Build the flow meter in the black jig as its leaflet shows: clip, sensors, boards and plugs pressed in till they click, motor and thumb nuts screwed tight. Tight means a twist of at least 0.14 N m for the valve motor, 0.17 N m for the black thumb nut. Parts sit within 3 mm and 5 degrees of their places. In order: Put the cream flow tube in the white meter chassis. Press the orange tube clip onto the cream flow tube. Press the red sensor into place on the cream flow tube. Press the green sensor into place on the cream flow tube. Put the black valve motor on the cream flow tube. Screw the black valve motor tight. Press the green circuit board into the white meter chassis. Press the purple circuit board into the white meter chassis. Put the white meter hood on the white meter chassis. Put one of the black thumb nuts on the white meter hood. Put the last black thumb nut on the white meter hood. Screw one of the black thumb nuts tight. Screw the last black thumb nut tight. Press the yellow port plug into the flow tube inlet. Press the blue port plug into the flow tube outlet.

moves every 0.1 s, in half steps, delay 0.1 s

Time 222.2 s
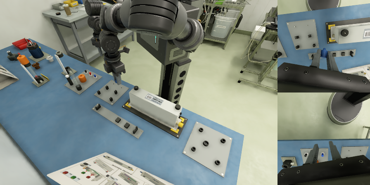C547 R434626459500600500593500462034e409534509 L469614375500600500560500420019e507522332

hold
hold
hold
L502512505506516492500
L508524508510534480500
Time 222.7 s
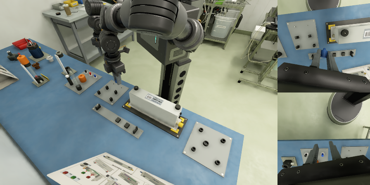C547 R434625459500600500593500462034e409534509 L469614376500600500559500419019e507523332

L511534509513546473500
L511536509512550470500
L511536511511552468500
L513536510508552466500
L514536508503554467500e431514566
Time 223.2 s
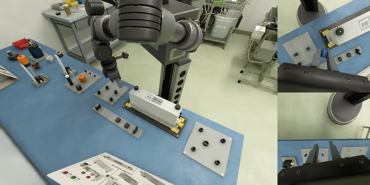C547 R435625458500600500593500462034e409534509 L472623378527596506520500402019e494530338

L513534505501554468500
L510534502497554466500
L511534500495552465500
L508534501491554466500e429518622
L508532501489554469500e437514634
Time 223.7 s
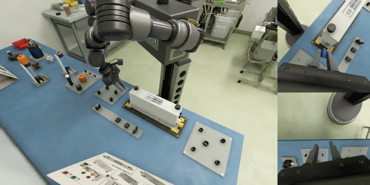C547 R435625459500600500593500462034e409534509 L475632379553584486474500404019e476535362

L504528500487548475500e451520622
L504522500487538479500e466526596
L503514497492524488500
hold
hold
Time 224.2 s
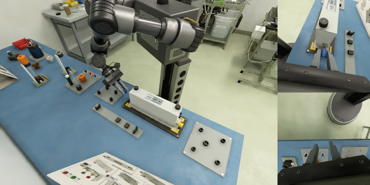C547 R434625459500600500593500462034e409534509 L476637379558571460443500418019e468539383

L500500500
hold
L502512501
L503536497
L509550493
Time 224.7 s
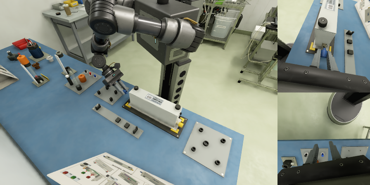C547 R435625459500600500593500462034e409534509 L476639379558571460443500418019e467542382

L515546489
L519528486
L519512486
L518502488
L517500490
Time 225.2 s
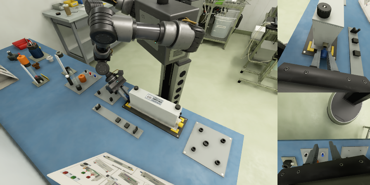C547 R435625459500600500593500462034e409534509 L480647376558571460443500418019e466546378

L517500490
L519500486
L521500487
hold
L507500494
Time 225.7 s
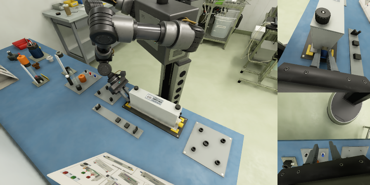C547 R434626459500600500592500462034e409534510 L482647374557572460443500418019e467546375

R503498497 L497500501
L493500506
L492500508
R499500502 L494500504
hold
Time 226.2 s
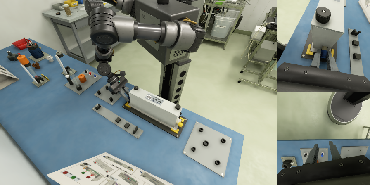C547 R435625458500600500593500462034e409534509 L482647375558571460444500417019e467547377

hold
L497500503500500500515
R499500502 L497500503500500500513
R499500502
R500500500
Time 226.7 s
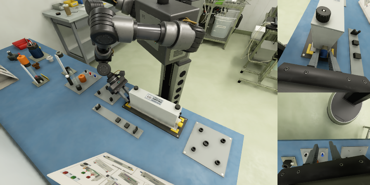C547 R435625459500600500593500462034e409534510 L481647375559570460443500417034e466547378

L500494500
L501470498
L501440498
L500414500
L499402502502500501503e533414503
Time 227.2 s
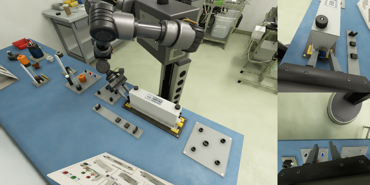C547 R435625459500600500593500462034e409534509 L481639375558571460443500418032e470538377

L496404505506500507500e543408496
L488412508510500513506
L480428511514500519500
L474444515518500525505
L471456516519498527500
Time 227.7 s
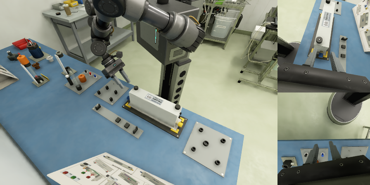C547 R435625459500600500593500462034e409534509 L478617377550580466443500418046e482517372

R500500500 L471464518519498527504
L477474514517500522500
L482482512514500519500
L489492506
L496498505503500503500
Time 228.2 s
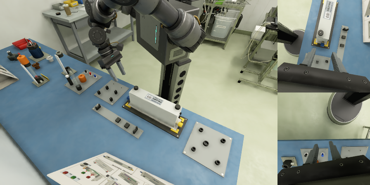C547 R435625459500600500593500462034e409534509 L472610381532592478444500417050e491510363

hold
L500500500
hold
hold
hold
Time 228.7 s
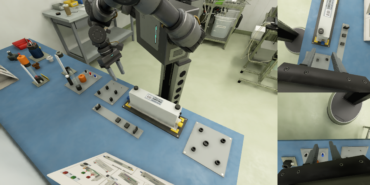C547 R435625459500600500593500462034e409534509 L471610381532592478443500417050e491510363

hold
hold
hold
hold
hold
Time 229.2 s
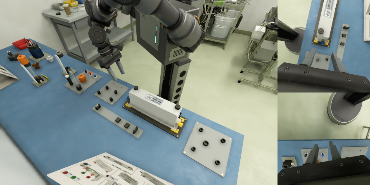C547 R435625459500600500593500462034e409534509 L471610381532592478444500417050e491511363

hold
hold
hold
hold
hold
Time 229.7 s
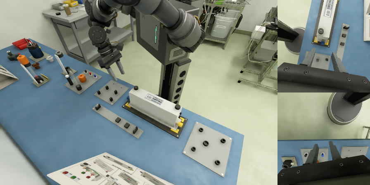C547 R435625459500600500593500462034e409534509 L471610381532592478444500417050e491511363

done
